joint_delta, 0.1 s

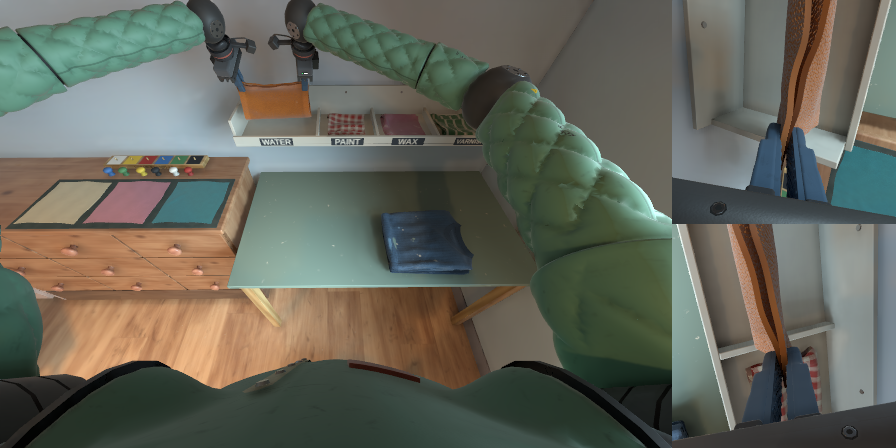R joints 89 12 -80 73 66 -80 -37, 994 112 1297, 45 11 -89, 88 10 46, 6. L joints 99 47 -95 85 79 -69 -56, 991 328 1295, 45 -2 -89, -88 12 -45, 7. Torso joints 868. Base. Head 0 52. Camera 145 4 1619, 61 0 -79, 0 -100 0

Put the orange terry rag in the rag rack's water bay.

R501480500443492523466501 L499472493447502518477501 B500500500
